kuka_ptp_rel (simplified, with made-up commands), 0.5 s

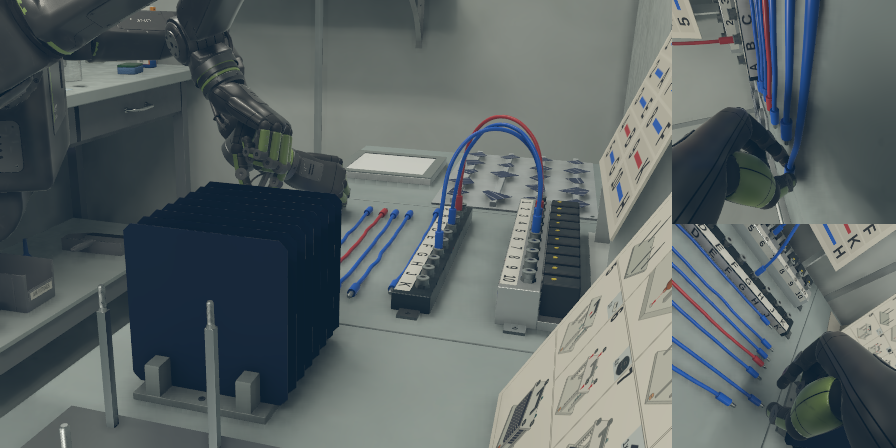R joints 122 13 -115 125 89 -95 130, 357 -102 129, -13 -22 -97, 86 -51 0, 8, tips 15 30 124, 15 63 126, 6 43 74, -10 40 66, -21 39 60. L joints 90 31 -124 110 15 -82 56, 540 200 12, 43 69 -58, -85 52 -1, 0, tips 12 -39 124, 16 -58 126, 6 -44 67, -9 -40 59, -21 -39 54. Torso joints 369. Base. Camera 212 -1072 391, 24 92 -31, 97 -25 2

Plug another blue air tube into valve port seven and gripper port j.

R: PTP_REL {A1 -1.52, A2 -1.21, A3 -1.04, A4 -0.37, A5 -1.14, A6 0.24, A7 1.12}
L: PTP_REL {A1 3.30, A2 1.91, A3 2.76, A4 3.41, A5 4.44, A6 0.01, A7 -2.52}
L: SET_thumb({thumb_x -2.4, thumb_y 7.5, thumb_z 3.5})
L: SET_index({index_x -1.3, index_y -6.0, index_z 3.0})
L: SET_middle({middle_x 0.1, middle_y -0.7, middle_z -3.1})
L: SET_ring({ring_x -0.9, ring_y -1.4, ring_z -2.0})
L: SET_little({little_x -0.3, little_y -1.3, little_z -2.5})
